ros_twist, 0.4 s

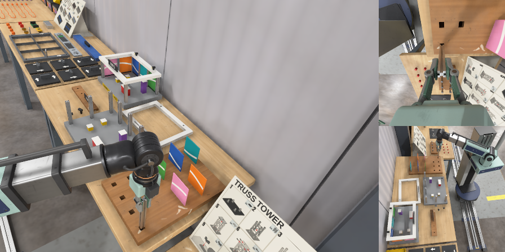R -255 -504 135, 0 0 -100, -18 -98 0, 15. Base. Camera -575 -186 805, 44 -66 -61, -75 -64 15

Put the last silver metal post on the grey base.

twist: {linear: {x: 0.022, y: -0.004, z: 0.006}, angular: {x: 0.00, y: 0.00, z: 0.00}}
gripper: {position: 0.007}
cmd_vel: {linear: {x: 0.000, y: 0.000}, angular: {z: 0.000}}
